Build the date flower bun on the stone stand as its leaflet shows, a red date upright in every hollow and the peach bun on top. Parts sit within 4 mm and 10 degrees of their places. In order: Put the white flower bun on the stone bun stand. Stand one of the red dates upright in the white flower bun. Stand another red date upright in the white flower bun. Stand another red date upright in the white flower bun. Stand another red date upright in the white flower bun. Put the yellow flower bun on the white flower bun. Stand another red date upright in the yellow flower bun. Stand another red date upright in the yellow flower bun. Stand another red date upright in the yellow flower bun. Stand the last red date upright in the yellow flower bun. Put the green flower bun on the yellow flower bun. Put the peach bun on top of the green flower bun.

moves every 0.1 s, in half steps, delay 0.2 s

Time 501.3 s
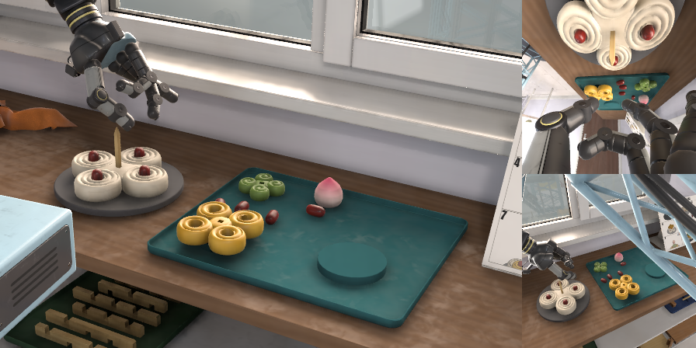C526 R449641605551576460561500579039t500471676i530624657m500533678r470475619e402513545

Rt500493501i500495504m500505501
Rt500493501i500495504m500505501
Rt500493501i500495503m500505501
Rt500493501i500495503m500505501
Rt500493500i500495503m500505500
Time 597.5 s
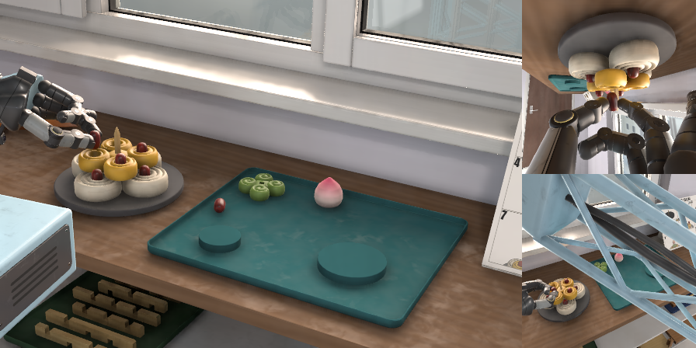C526 R424655610588547495510492599013t500488675i530625656m500524680r470475619e389528552

R500508500
R500508500
R500506500
R500506500
R500506500
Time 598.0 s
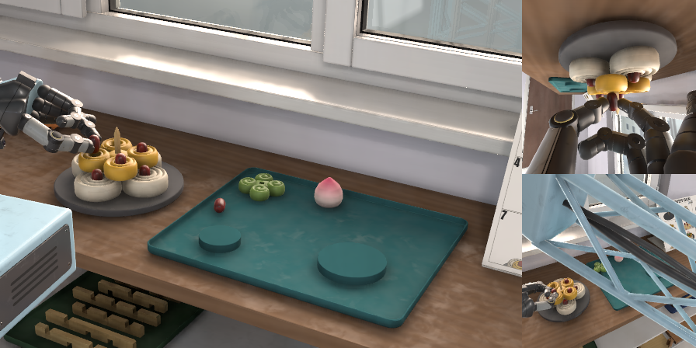C526 R424657610588547495510492599013t500488675i530625656m500524680r470475619e388529553

R501506498
hold
hold
hold
Rt500497499m500503500
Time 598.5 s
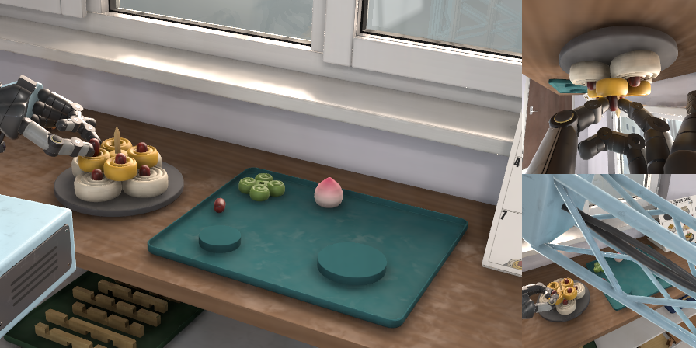C526 R424658610588547495510492599013t500488675i530625656m500524680r470475619e388530553

hold
Rt500497499
Rt500497499m500503500
Rt500495500m500503499
Rt500494501
Rt500493501m500503499
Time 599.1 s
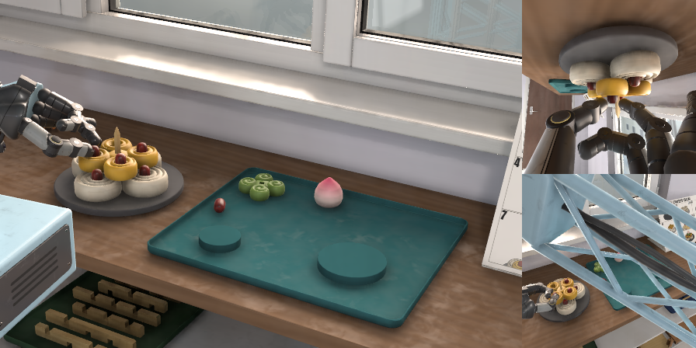C526 R424658610588547495510492599019t500485674i530625656m500528680r470475619e388530553

Rt500493501m500502499
Rt500495501m500501499
Rm500500499
hold
hold
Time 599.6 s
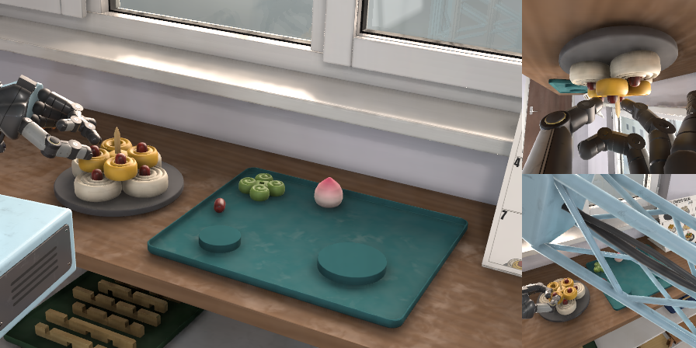C526 R424658610588547495510492599031t500476675i530625656m500531679r470475619e388530553

R500494500
R500486500
R501476498
R499466497
R500456500
R502450501e512466483
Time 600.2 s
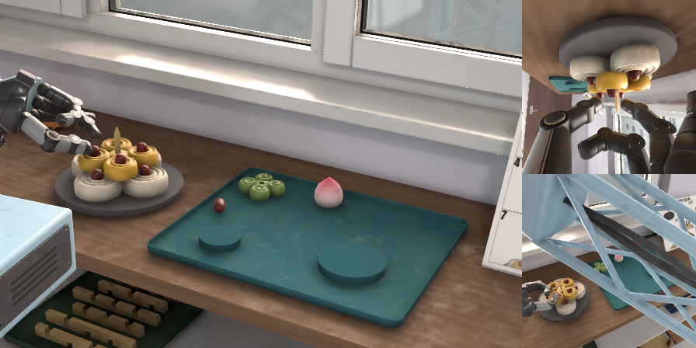C526 R424655610588547495510492599032t500476676i530625656m500531678r470475619e388528552

R504450499501502504500e521462482
R510452497499506508500
R517458493499510515500
R524468491502514520500
R529476491503516522500
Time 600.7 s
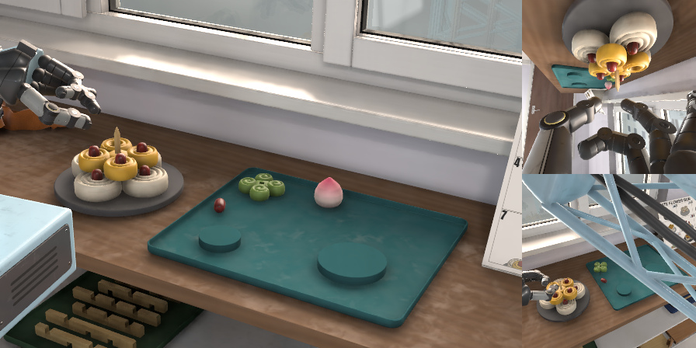C526 R425642609586551493513492599032t500476676i530625656m500531678r470475619e392518547

R526480492500518523500
R522484493501516522500
R520490492502514518500
R515494493502510513500
R510498495501506509500
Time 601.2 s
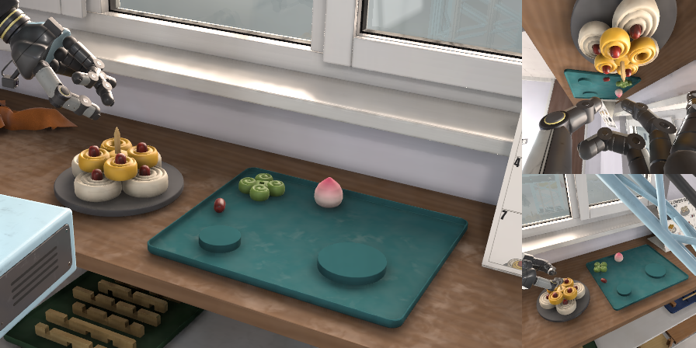C526 R431637607573567483528494596032t500476676i530625656m500531678r470475619e405509542

hold
R502498501
hold
hold
R503500499499502502500
